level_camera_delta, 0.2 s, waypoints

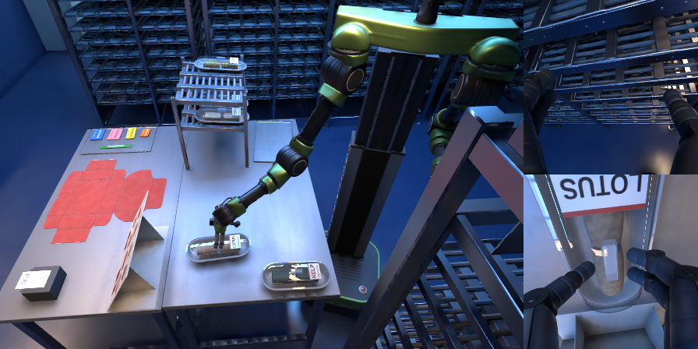R -194 1204 824, -18 97 -14, 16 -11 -98, 33, tips 0 -26 145, 12 25 146, -12 25 147. L 669 965 667, 25 51 -82, -94 34 -8, 116, tips 0 68 146, 12 -66 147, -12 -66 147. Base. Camera 1289, 0 69 72, 100 0 0

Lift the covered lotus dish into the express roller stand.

R501502500500500500496t500503500i500496500m500496500 L500500500500500500499t500499500i500500500m500500500 B500500500
